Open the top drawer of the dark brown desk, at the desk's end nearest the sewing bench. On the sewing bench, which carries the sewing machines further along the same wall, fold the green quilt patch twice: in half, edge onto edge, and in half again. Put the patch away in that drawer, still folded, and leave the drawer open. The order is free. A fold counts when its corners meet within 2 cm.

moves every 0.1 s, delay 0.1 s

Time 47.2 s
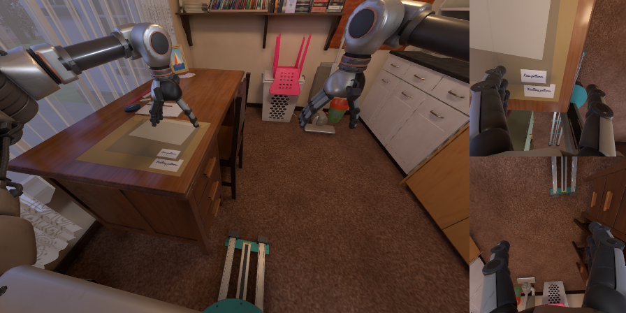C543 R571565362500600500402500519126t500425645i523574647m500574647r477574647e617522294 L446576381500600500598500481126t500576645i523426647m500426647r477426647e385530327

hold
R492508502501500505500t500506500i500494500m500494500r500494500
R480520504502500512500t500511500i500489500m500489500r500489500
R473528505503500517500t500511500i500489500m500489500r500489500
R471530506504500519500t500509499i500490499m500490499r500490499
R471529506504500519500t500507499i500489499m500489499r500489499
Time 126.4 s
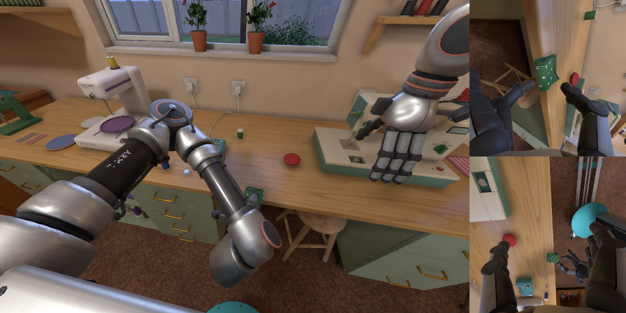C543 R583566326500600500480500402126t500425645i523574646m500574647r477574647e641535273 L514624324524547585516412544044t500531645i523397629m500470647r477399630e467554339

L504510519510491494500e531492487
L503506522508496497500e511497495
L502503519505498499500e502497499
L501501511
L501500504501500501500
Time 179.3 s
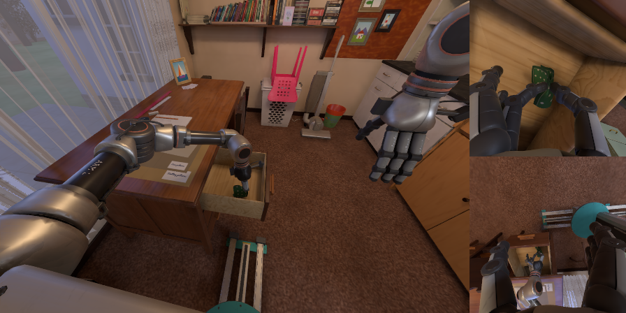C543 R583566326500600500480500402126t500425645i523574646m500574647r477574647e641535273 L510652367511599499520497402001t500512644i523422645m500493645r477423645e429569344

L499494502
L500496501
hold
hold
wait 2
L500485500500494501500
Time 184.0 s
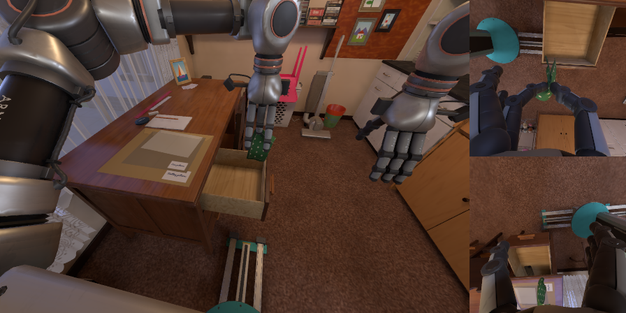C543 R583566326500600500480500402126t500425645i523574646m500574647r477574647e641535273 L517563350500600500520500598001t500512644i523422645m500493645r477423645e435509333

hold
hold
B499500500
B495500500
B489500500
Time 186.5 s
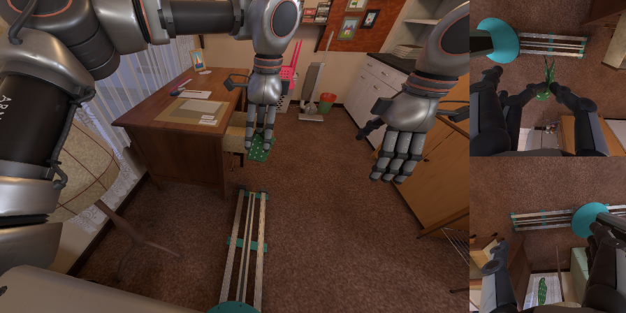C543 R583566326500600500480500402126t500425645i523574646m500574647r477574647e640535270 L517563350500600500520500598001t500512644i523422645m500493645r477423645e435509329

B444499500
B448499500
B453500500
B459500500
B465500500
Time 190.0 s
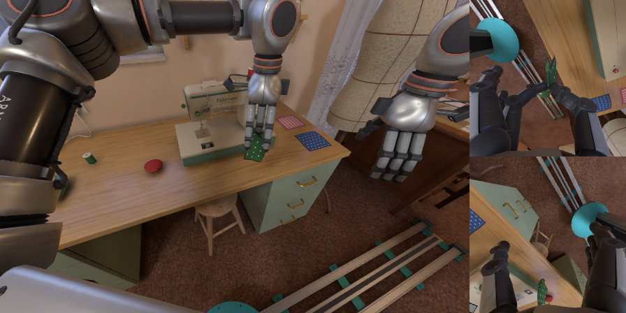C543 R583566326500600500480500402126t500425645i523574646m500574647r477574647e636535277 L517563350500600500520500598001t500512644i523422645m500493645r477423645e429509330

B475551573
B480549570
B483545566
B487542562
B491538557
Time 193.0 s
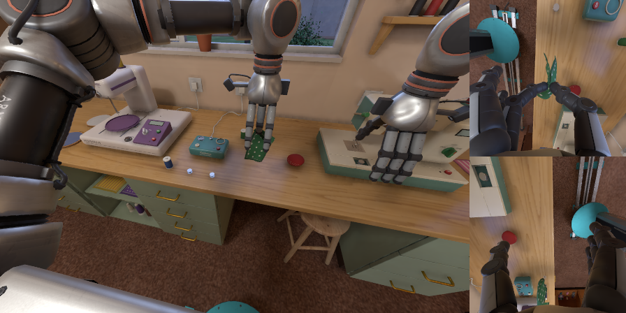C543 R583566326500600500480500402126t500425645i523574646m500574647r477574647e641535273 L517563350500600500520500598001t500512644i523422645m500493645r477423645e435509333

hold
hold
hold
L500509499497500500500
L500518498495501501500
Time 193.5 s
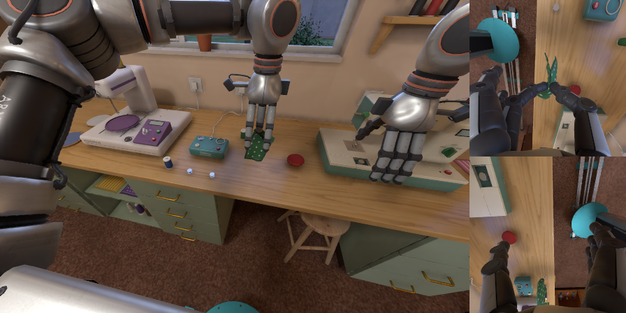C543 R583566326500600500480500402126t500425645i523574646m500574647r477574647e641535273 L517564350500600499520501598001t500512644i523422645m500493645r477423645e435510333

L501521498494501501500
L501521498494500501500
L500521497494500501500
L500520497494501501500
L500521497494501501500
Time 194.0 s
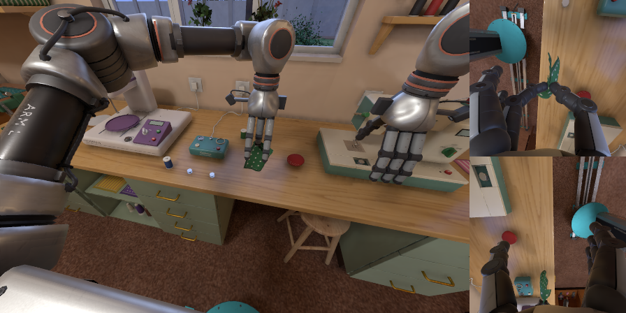C543 R583566326500600500480500402126t500425645i523574646m500574647r477574647e641535273 L517575348498599488521512597001t500512644i523422645m500493645r477423645e437518337

L500521498494501501500
L501521498494501501500
L501521497494500501500
L500520498493500502500
L500520500493501502500
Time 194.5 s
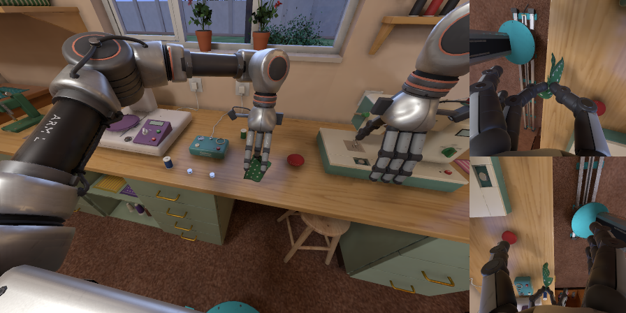C543 R583566326500600500480500402126t500425645i523574646m500574647r477574647e641535273 L517588346494597475521526594001t500512644i523422645m500493645r477423645e440527341

L500521504493501501500
L500520508493500501500
L500518511493500501500
L500516514494500501500
L500513516495500502500
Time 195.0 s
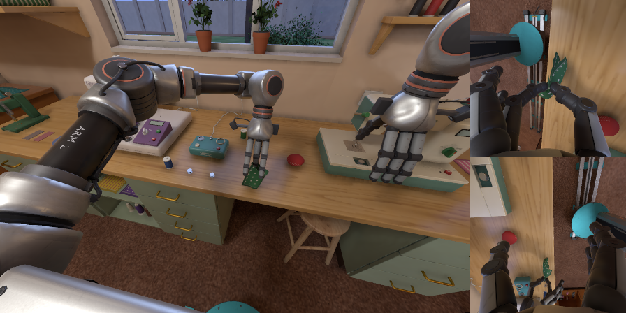C543 R583566326500600500480500402126t500425645i523574646m500574647r477574647e641535273 L517597350492593463521538590001t500512644i523422645m500493645r477423645e444537343

L500512518495500502500
L501512517496500501500
L501512517497500501500
L500513517498500501500
L500514516
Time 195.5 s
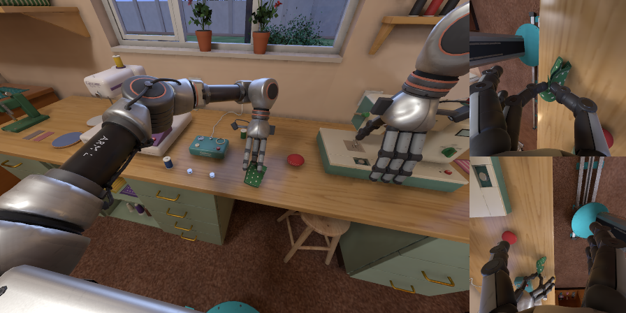C543 R583566326500600500480500402126t500425645i523574646m500574647r477574647e641535273 L517605360490589455520546586001t500512644i523422645m500493645r477423645e452545343

L501514515500500500500
L501513514
L500507509500500500500
L500502503
hold
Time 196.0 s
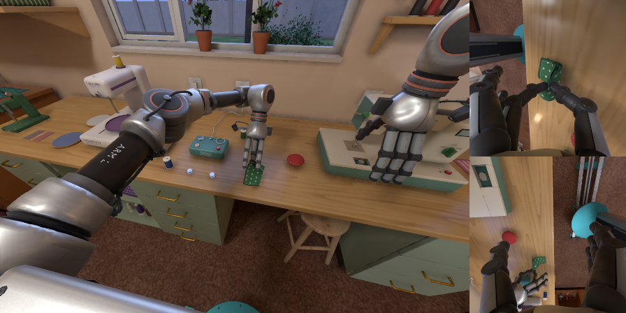C543 R583566326500600500480500402126t500425645i523574646m500574647r477574647e641535273 L517610366490588454520547586001t500512644i523422645m500493645r477423645e457550342

hold
hold
L499491494503500500500
L498482487505500499500
L498477483506500498500
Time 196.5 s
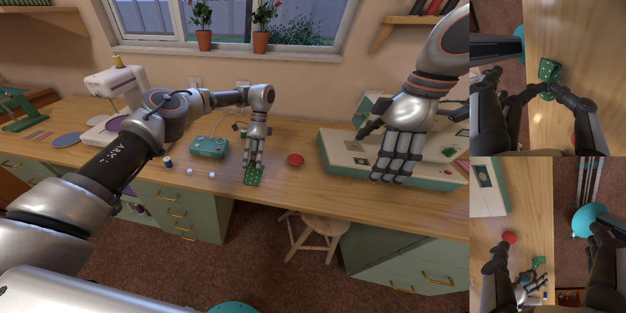C543 R583566326500600500480500402126t500425645i523574646m500574647r477574647e641535273 L517607364490590457520544587001t500512644i523422645m500493645r477423645e453545343

L498477482506500498500e478473499
L498480482506500499500
L497484480505500499500
L497488477504500499500
L497492474504500499500
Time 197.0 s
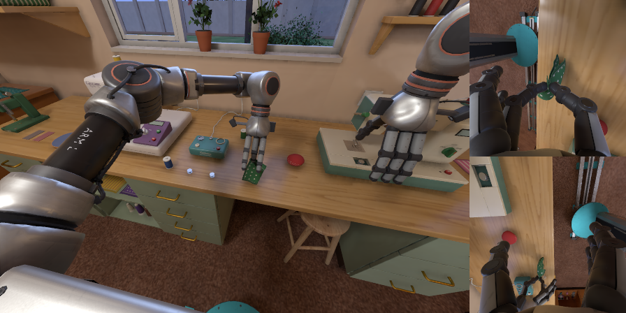C543 R583566326500600500480500402126t500425645i523574646m500574647r477574647e641535273 L516597354492594468521533592001t500512644i523422645m500493645r477423645e442533342

L497495474504500499500
L496497474504500499500
L497498474503500499500
L497498474503500499500
L497501474503500499500
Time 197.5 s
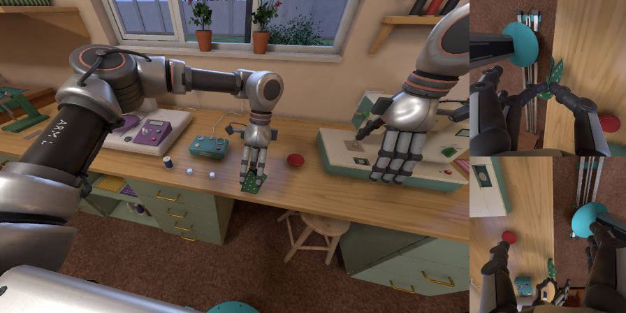C543 R583566326500600500480500402126t500425645i523574646m500574647r477574647e641535273 L514595338494597477522524595001t500512644i523422645m500493645r477423645e435527341

L497505476502500499500
L498514484500500500500
L500522492497500501500
L501527497496500501500
L501527500496500501500
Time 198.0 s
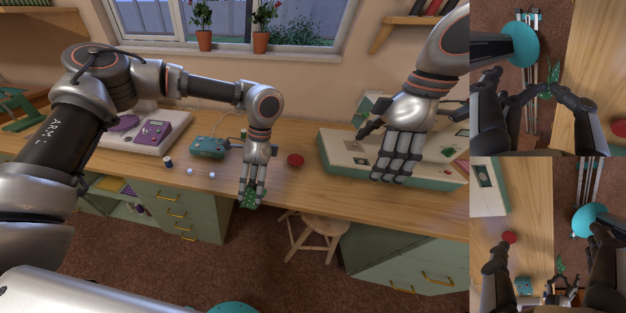C543 R583566326500600500480500402126t500425645i523574646m500574647r477574647e641535273 L513603330494597476522525594001t500512644i523422645m500493645r477423645e435531342

L501526504495500501500
L501525508494500501500e506518504
L501524511493500501500
L502522515493500501500
L502518519494500501500
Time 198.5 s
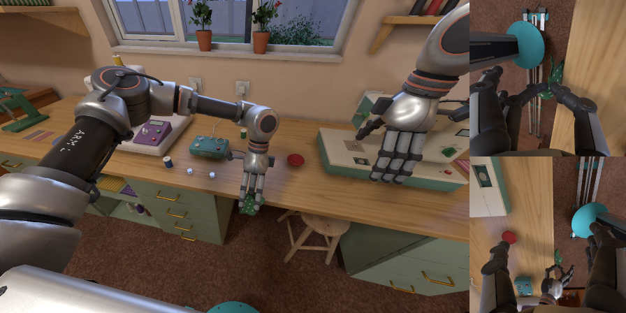C543 R583566326500600500480500402126t500425645i523574646m500574647r477574647e641535273 L514616334492594466521535591001t500512644i523422645m500493645r477423645e439542344

L501513522496500501500
L501509525497500501500
L501506526498500501500
L501505526498500500500
L501503524498500500500
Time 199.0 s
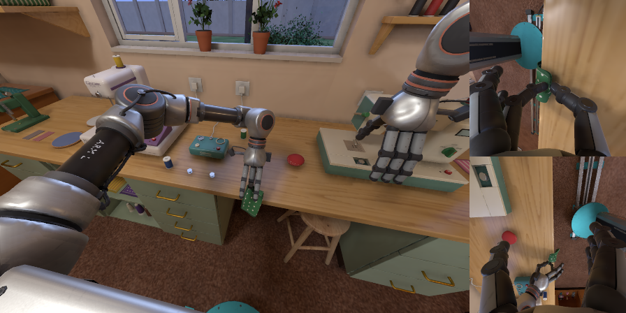C543 R583566326500600500480500402126t500425645i523574646m500574647r477574647e641535273 L514622348490590458521543588001t500512644i523422645m500493645r477423645e444550345

L500502515
hold
hold
hold
hold
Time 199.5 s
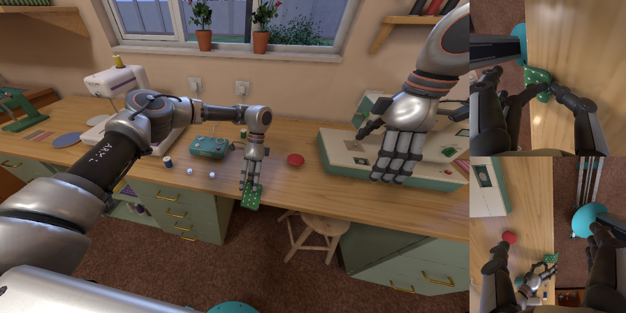C543 R583566326500600500480500402126t500425645i523574646m500574647r477574647e641535273 L515622352490590457521544587001t500512644i523422645m500493645r477423645e446551345

hold
hold
L501500508
L501500517
L500500520
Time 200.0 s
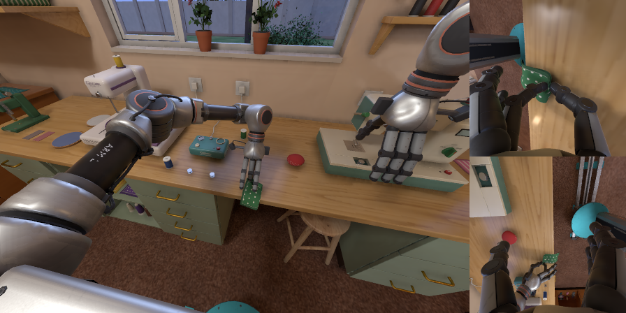C543 R583566326500600500480500402126t500425645i523574646m500574647r477574647e641535273 L515622356490590457521544587001t500512644i523422645m500493645r477423645e448552344

L500500519
L501500518
L500500518
L500501518
L500501518
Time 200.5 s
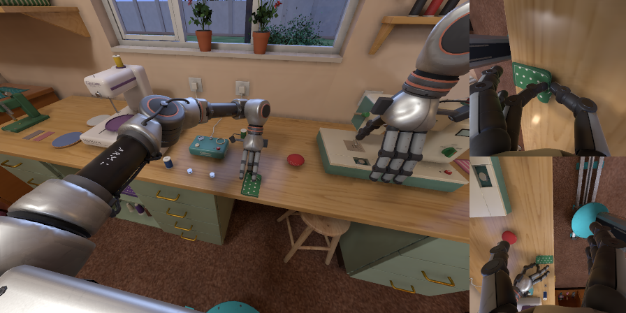C543 R583566326500600500480500402126t500425645i523574646m500574647r477574647e641535273 L515622366490590457521544587001t500512644i523422645m500493645r477423645e454555343

L501500516501499500500
L501500513
L500500507
L500500502
L500500501
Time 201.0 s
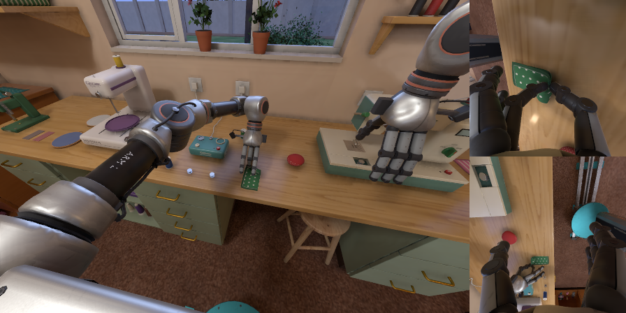C543 R583566326500600500480500402126t500425645i523574646m500574647r477574647e641535273 L515622372491590457520544588001t500512644i523422645m500493645r477423645e459557342

hold
hold
L499497496503501500500
L497494493505501500500
L496492492506500499500
L496492491506500498500
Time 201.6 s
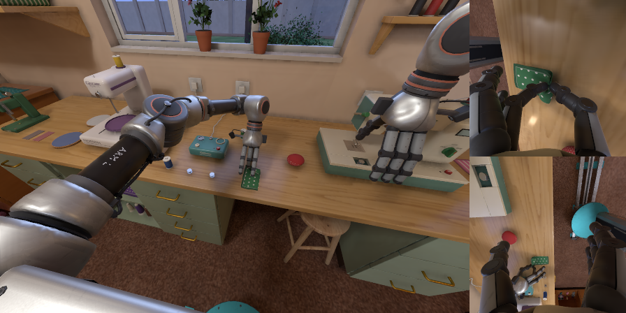C543 R583566326500600500480500402126t500425645i523574646m500574647r477574647e641535273 L514620369491593465521536591001t500512644i523422645m500493645r477423645e453552344

L496493491506500498500
L497494491506500499500
L497494490506500499500
L497495490507500498500
L497495490507500498500e485484499
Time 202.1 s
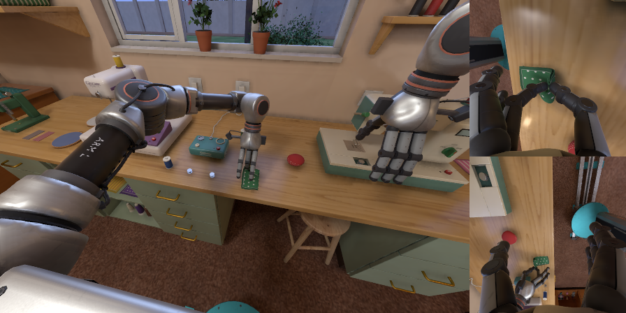C543 R583566326500600500480500402126t500425645i523574646m500574647r477574647e641535273 L512617364494597478522523595001t500512644i523422645m500493645r477423645e442544344

L497496490506500498500e486484498
L498497494e492491499
L499499498501500500500e498499500
Le500501500
hold
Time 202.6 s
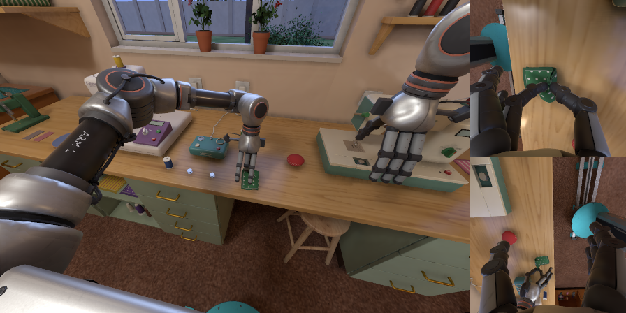C543 R583566326500600500480500402126t500425645i523574646m500574647r477574647e641535273 L511616362495598482522518596001t500512644i523422645m500493645r477423645e438539344

L500500499
L497501496502498499500
L495503492505495499500
L494503491506494498500
L495503490506495498500
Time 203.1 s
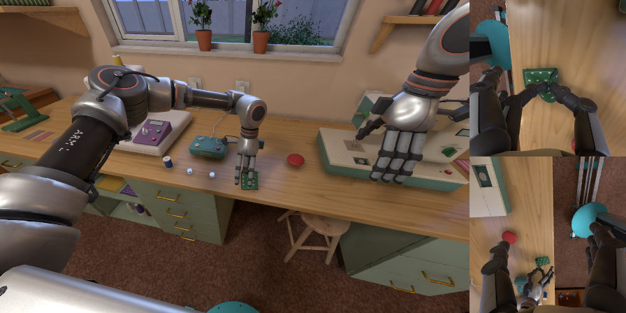C543 R583566326500600500480500402126t500425645i523574646m500574647r477574647e641535273 L510617359498599488517512598001t500512644i523422645m500493645r477423645e434537343

L496504491506495499500
L497505491505496499500
L497506491505497499500
L498505491505497500500
L499503494503498500500
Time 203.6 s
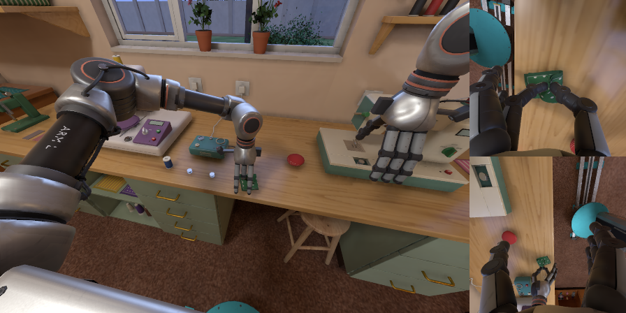C543 R583566326500600500480500402126t500425645i523574646m500574647r477574647e641535273 L508620354500600499509501600001t500512644i523422645m500493645r477423645e431534342

hold
hold
hold
L500498500495499498500
L500497499490497497500
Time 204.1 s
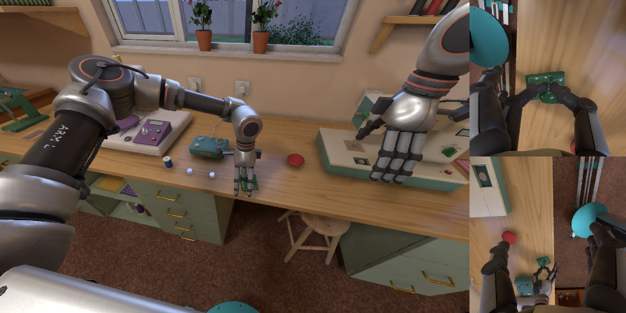C543 R583566326500600500480500402126t500425645i523574646m500574647r477574647e641535273 L508619354502600494508506600001t500512644i523422645m500493645r477423645e429534343

L499497500488497496500
L499497499487497496500
L500498498488497496500
L500500497488496496500
L500500497488495495500
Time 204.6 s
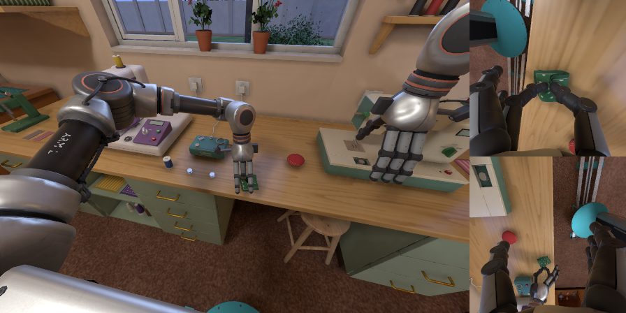C543 R583566326500600500480500402126t500425645i523574646m500574647r477574647e641535273 L508618352510595472502528596001t500512644i523422645m500493645r477423645e425543344

L499501496489495496500
L500501495489495496500
L500501496489495496500
L500501497
L500500499498499499500
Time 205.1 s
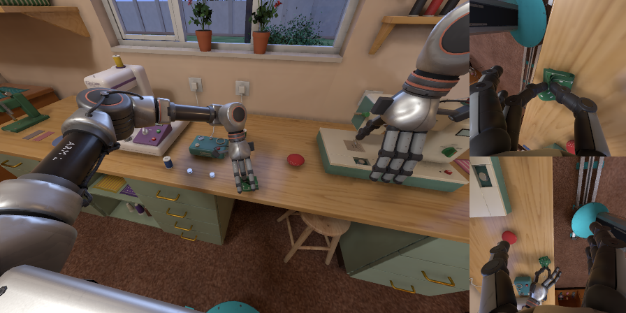C543 R583566326500600500480500402126t500425645i523574646m500574647r477574647e641535273 L508618350518589458497543590001t500512644i523422645m500493645r477423645e422550344

hold
hold
L500502502
L499503504500499500500
L499503505
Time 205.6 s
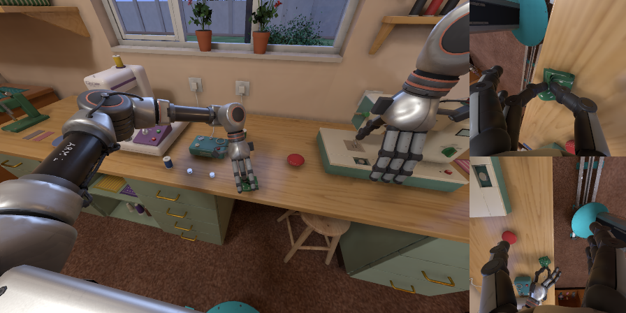C543 R583566326500600500480500402126t500425645i523574646m500574647r477574647e641535273 L508619351519588457497544590001t500512644i523422645m500493645r477423645e421550344

L499502505500499500500
L500502505500499500500
L500502505
L500501503500499500500
hold
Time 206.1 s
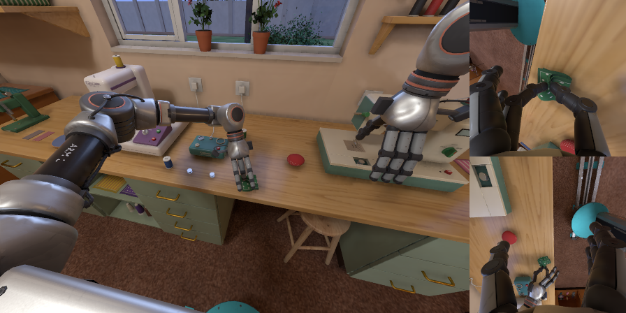C543 R583566326500600500480500402126t500425645i523574646m500574647r477574647e641535273 L508620353520588457495544590001t500512644i523422645m500493645r477423645e422551344

L500500500
hold
hold
L500501502
L499502503
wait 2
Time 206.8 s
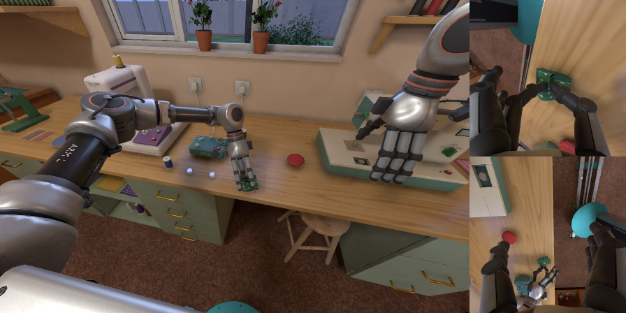C543 R583566326500600500480500402126t500425645i523574646m500574647r477574647e641535273 L508620354520588458495544590001t500512644i523422645m500493645r477423645e422552344

hold
Lt500493497i500498499m500510495r500497499
L500499499t500500499i500489495m500500499r500488494
L500499498t500509501i500482490m500489501r500483490
L501499497t500512501i500483489m500485502r500484490
L501498497t500512501i500485489m500486502r500487491
L500498497t500507501m500492501r500490492
